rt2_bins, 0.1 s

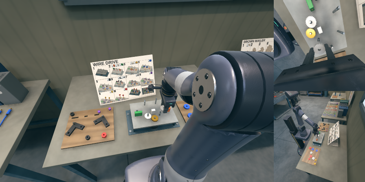R 371 -72 152, 0 -1 -100, 100 -9 0, 38. Base. Head -10 46. Camera 20 140 677, 69 -12 -72, -17 -99 0

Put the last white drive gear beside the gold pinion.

0 128 130 123 128 128 128 190 128 128 128 128 128
